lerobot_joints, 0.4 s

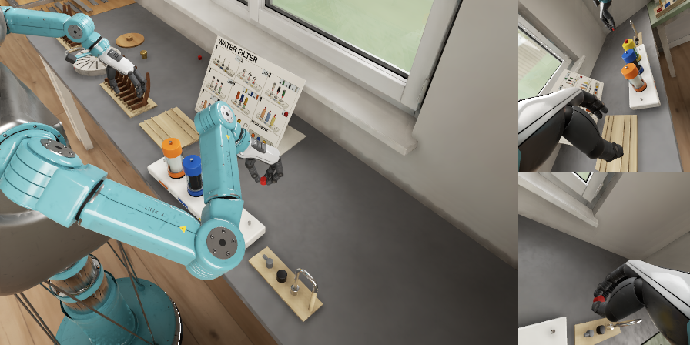R joints 45 49 -44 120 26 -109 85, 464 -319 236, -1 -1 -100, 72 -70 0, 8, tips 15 34 124, 24 55 125, 6 59 125. L joints 73 73 -81 117 87 -47 -14, 422 252 234, 0 0 -100, -58 82 0, 62, tips 15 -8 125, 24 -85 126, 6 -85 126. Torso joints 385. Base. Camera 2 -773 948, 48 49 -73, 71 -70 0
{"right_j1.pos": 44.6, "right_j2.pos": 49.2, "right_j3.pos": -43.5, "right_j4.pos": 119.5, "right_j5.pos": 26.4, "right_j6.pos": -109.4, "right_j7.pos": 84.7, "right_grip.pos": 9, "right_thumb_x.pos": 15.4, "right_thumb_y.pos": 33.8, "right_thumb_z.pos": 123.7, "right_index_x.pos": 24.1, "right_index_y.pos": 54.6, "right_index_z.pos": 125.3, "right_middle_x.pos": 6.5, "right_middle_y.pos": 59.4, "right_middle_z.pos": 125.3, "left_j1.pos": 73.1, "left_j2.pos": 72.6, "left_j3.pos": -80.6, "left_j4.pos": 117.2, "left_j5.pos": 87.4, "left_j6.pos": -47.0, "left_j7.pos": -13.5, "left_grip.pos": 65, "left_thumb_x.pos": 14.7, "left_thumb_y.pos": -7.9, "left_thumb_z.pos": 124.7, "left_index_x.pos": 24.0, "left_index_y.pos": -85.5, "left_index_z.pos": 125.6, "left_middle_x.pos": 6.3, "left_middle_y.pos": -85.3, "left_middle_z.pos": 125.8, "t1.pos": 384.9, "forward.pos": 0.0, "left.pos": 0.0, "turn_left.pos": 0.0}

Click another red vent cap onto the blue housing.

{"right_j1.pos": 47.4, "right_j2.pos": 45.3, "right_j3.pos": -48.8, "right_j4.pos": 122.9, "right_j5.pos": 27.0, "right_j6.pos": -104.7, "right_j7.pos": 76.7, "right_grip.pos": 0, "right_thumb_x.pos": 16.2, "right_thumb_y.pos": 45.1, "right_thumb_z.pos": 120.4, "right_index_x.pos": 22.6, "right_index_y.pos": 49.7, "right_index_z.pos": 123.4, "right_middle_x.pos": 6.2, "right_middle_y.pos": 52.5, "right_middle_z.pos": 122.3, "left_j1.pos": 73.1, "left_j2.pos": 72.6, "left_j3.pos": -80.6, "left_j4.pos": 117.2, "left_j5.pos": 87.4, "left_j6.pos": -47.0, "left_j7.pos": -13.5, "left_grip.pos": 65, "left_thumb_x.pos": 14.8, "left_thumb_y.pos": -8.0, "left_thumb_z.pos": 124.7, "left_index_x.pos": 23.8, "left_index_y.pos": -86.1, "left_index_z.pos": 125.6, "left_middle_x.pos": 6.3, "left_middle_y.pos": -85.5, "left_middle_z.pos": 125.8, "t1.pos": 384.8, "forward.pos": 0.0, "left.pos": -0.1, "turn_left.pos": 0.0}
